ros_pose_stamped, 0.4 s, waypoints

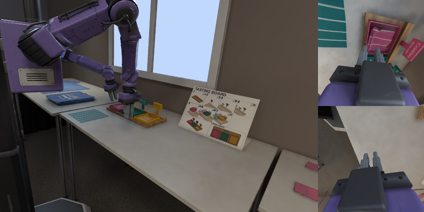R 412 -163 153, 0 0 -100, 96 29 0, 15. L 489 318 111, 23 7 -97, 93 28 24, 24. Base. Camera 82 -960 473, 52 81 -29, 85 -52 8
right_pose: {position: {x: 0.4123, y: -0.1627, z: 0.1526}, orientation: {x: -0.595, y: -0.804, z: -0.001, w: 0.001}}
right_gripper: {position: 0.0151}
left_pose: {position: {x: 0.4892, y: 0.3185, z: 0.1105}, orientation: {x: 0.591, y: 0.798, z: 0.100, w: 0.072}}
left_gripper: {position: 0.0240}
base: {forward: 0.0000, left: 0.0000, turn_left: 0.000}

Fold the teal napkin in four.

right_pose: {position: {x: 0.4126, y: -0.1610, z: 0.1531}, orientation: {x: -0.595, y: -0.804, z: -0.001, w: 0.001}}
left_pose: {position: {x: 0.4888, y: 0.3199, z: 0.1106}, orientation: {x: 0.590, y: 0.798, z: 0.100, w: 0.073}}
base: {forward: 0.0000, left: 0.0000, turn_left: 0.125}
